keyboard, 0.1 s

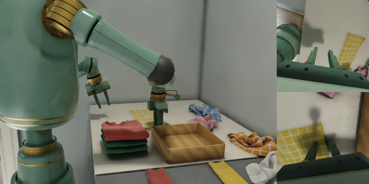R 91 409 1056, 2 100 3, 29 2 -96, 38. L -166 349 1179, 27 95 17, 93 -30 22, 36. Base. Camera 1222, 0 24 97, 100 -1 0

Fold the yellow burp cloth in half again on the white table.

R> d1 r1 w1 x4
